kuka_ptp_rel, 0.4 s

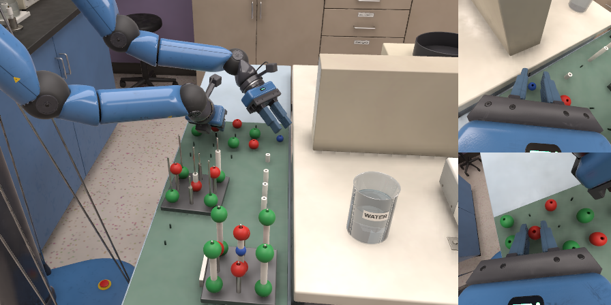R joints -34 24 58 40 -55 116, 505 218 49, 9 70 -71, 99 -13 0, 26. L joints 14 22 57 54 -53 105, 688 220 63, 65 -50 -57, -61 -79 0, 29. Torso joints 843. Base. Camera 752 -860 714, -16 81 -57, 98 18 -2

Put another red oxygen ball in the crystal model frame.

R: PTP_REL {A1 5.84, A2 -7.19, A3 20.74, A4 -2.71, A5 -13.53, A6 5.25}
R: GRIP(17.3)
L: PTP_REL {A1 0.00, A2 0.11, A3 -0.23, A4 0.05, A5 0.05, A6 -0.09}
